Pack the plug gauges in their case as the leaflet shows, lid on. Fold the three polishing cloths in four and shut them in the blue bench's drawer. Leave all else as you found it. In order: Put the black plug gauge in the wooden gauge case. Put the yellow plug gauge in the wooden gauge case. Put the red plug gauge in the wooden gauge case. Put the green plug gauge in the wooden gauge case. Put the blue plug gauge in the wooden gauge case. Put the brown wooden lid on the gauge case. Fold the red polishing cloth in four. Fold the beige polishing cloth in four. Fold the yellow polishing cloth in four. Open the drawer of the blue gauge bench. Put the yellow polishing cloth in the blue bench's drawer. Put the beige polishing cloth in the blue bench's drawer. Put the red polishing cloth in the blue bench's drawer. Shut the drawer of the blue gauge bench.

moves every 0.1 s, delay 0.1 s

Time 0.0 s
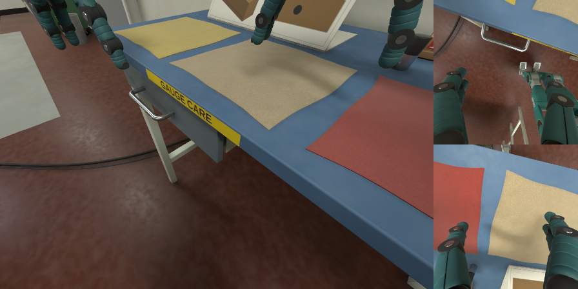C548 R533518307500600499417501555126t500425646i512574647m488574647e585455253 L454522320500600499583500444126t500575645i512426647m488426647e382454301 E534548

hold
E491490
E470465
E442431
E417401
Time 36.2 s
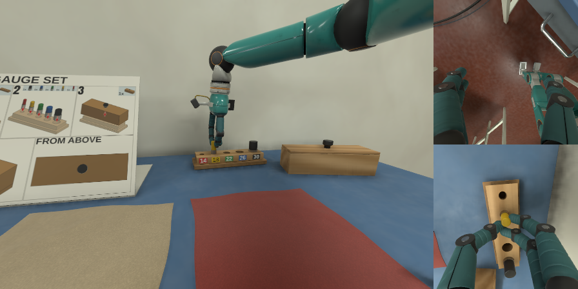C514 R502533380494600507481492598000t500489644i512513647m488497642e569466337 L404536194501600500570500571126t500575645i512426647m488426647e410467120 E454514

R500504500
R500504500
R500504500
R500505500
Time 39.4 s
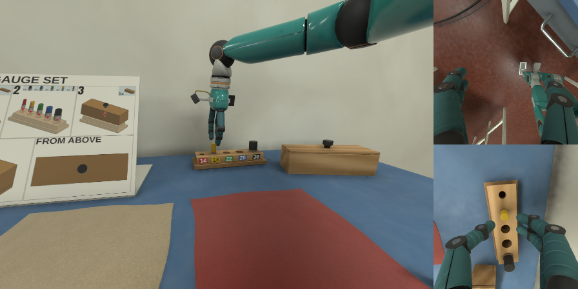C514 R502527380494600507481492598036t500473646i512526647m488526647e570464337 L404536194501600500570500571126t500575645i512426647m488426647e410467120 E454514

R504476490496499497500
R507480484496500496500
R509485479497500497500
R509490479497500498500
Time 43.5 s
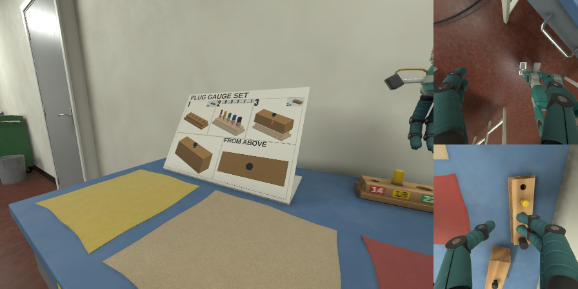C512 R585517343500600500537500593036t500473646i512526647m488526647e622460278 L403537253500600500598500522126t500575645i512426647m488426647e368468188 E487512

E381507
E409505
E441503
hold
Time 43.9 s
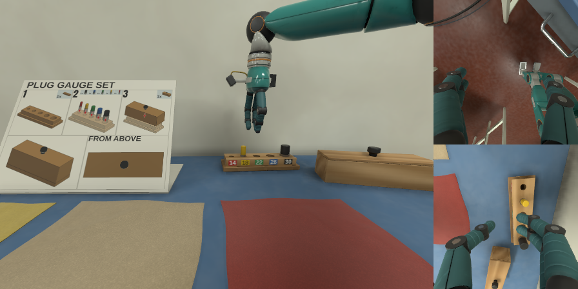C514 R518516368500600499487500599036t500473646i512526647m488526647e582459329 L402536201501600500575500566126t500575645i512426647m488426647e403468127 E458514

hold
hold
hold
hold
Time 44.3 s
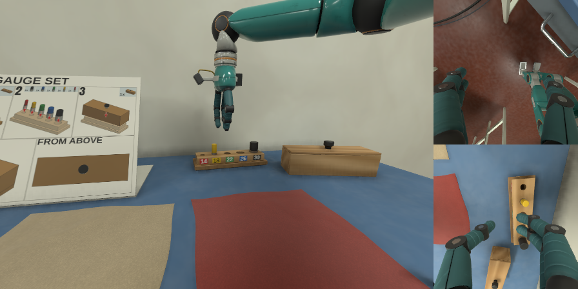C514 R508516369500600499480500598036t500473646i512526647m488526647e575459335 L404536194501600500570500571126t500575645i512426647m488426647e410468121 E454514

hold
R501500500t500499500
R507500500t500493500i500507500m500507500
R515500500500501500500
R524500500500502500500
R531500500500503500500i500502500m500502500
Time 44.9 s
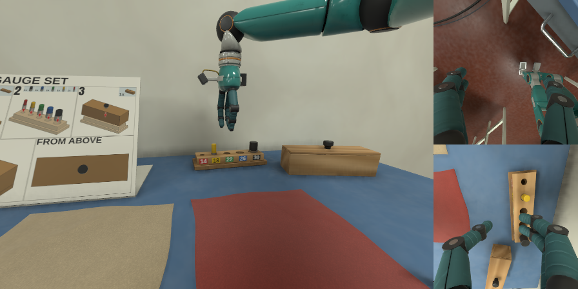C514 R514516369500600500482500598048t500467646i512532647m488532647e580458333 L404536194501600500570500571126t500575645i512426647m488426647e410467120 E454514

R536500500500504500500
R540501500500504500500
R542501500500504500500
R542500501500504500500
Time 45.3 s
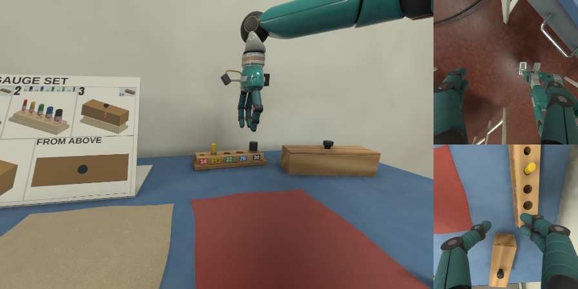C514 R530516369500600500488500599049t500466646i512532647m488532647e593454327 L404536194501600500570500571126t500575645i512426647m488426647e410467120 E454514

R542500501500504500500
R541500500500504500500
R541500500500504500500
R542501500500504499500
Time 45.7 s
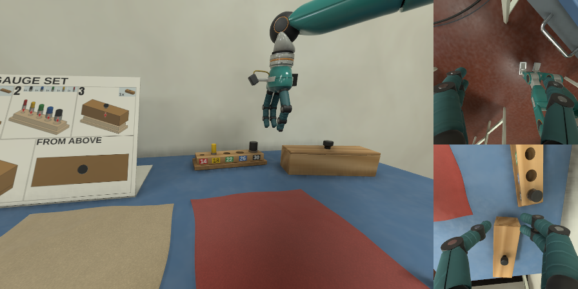C514 R549516369499600500494500600049t500466646i512532647m488532647e603449318 L404536194501600500570500571126t500575645i512426647m488426647e410467120 E454514

R542501501500504499500
R541500501500504500500
R541500500500504500500
R541500500500504500500e514494482
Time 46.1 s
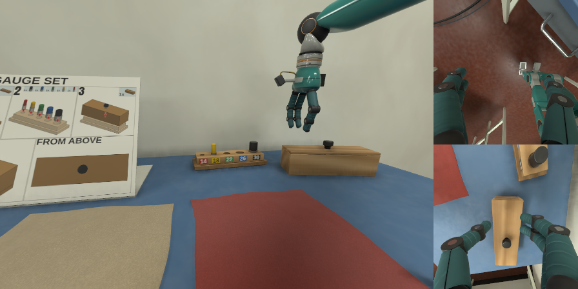C514 R567516369500600500500500600049t500466646i512532647m488532647e610443309 L404536194501600500570500571126t500575645i512426647m488426647e410467120 E454514

R538501500500504500500
R534500501500503500500
R527501500500502499500
R518500500500502500500
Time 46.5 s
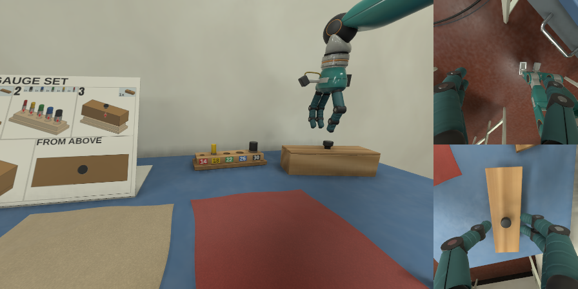C514 R581517369500600500504500600049t500466646i512532647m488532647e614442303 L404536194501600500570500571126t500575645i512426647m488426647e410468120 E454514

R510500500
hold
hold
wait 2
R499504500t500502500i500498500m500499500
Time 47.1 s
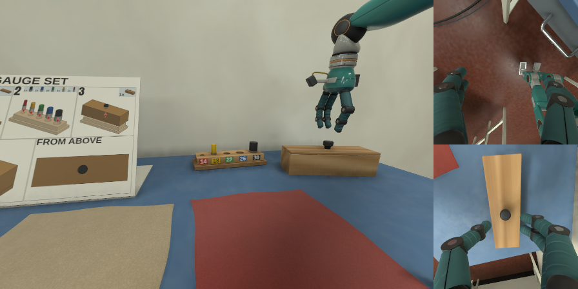C514 R584517369500600500505500600049t500466646i512532647m488532647e615441302 L404536194501600500570500571126t500575645i512426647m488426647e410468120 E454514

R500508500t500508499i500494499m500494499
R500513500t500502500i500498500m500498500
R501517500500500499500t500508498i500493499m500493499
R501519500t500499500i500500501m500499500
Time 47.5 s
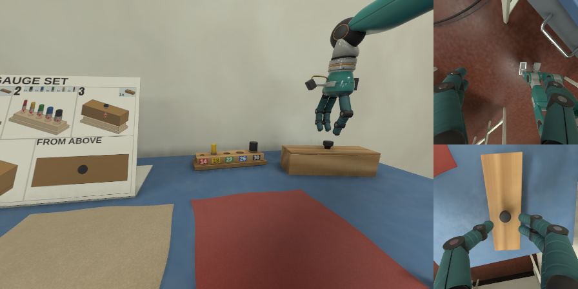C514 R584521369500600500505500600041t500471645i512529646m488529646e614442304 L404536194501600500570500571126t500575645i512426647m488426647e410468121 E454514

R500518500i500500501
R500514500i500502500
R500510500
R501505500
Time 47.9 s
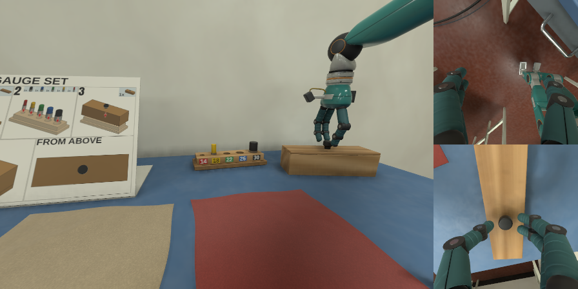C514 R584528369501600500505500600041t500470645i512528647m488528646e613443305 L404536194501600500570500571126t500575645i512426647m488426647e410468120 E454514

hold
R500500500
hold
Rt500503500i500496500m500497500
Rt500504500i500495500m500496500
Rt500504500
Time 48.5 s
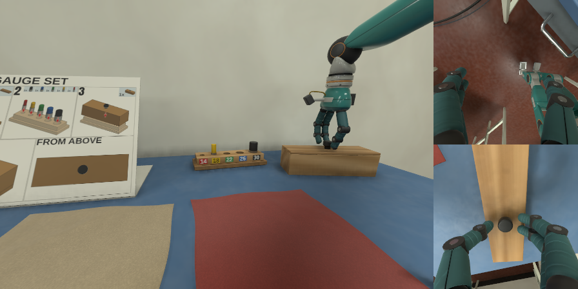C514 R584529369501600500505500600038t500471645i512527646m488527646e613443305 L404536194501600500570500571126t500575645i512426647m488426647e410468120 E454514

Rt500504500i500495500m500496500
Rt500504500i500495500m500496500
Rt500504500m500496500
Rt500504500i500495500m500496500
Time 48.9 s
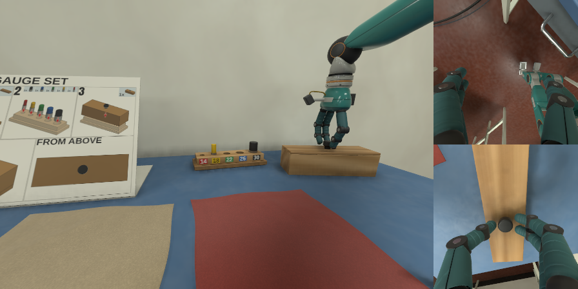C514 R584529369501600500505500600028t500476645i512521646m488522646e613443305 L404536194501600500570500571126t500575645i512426647m488426647e410468120 E454514

Rt500504500i500495500m500496500
Rt500504500m500496500
Rt500499500i500495500m500496500
Ri500495500m500496500
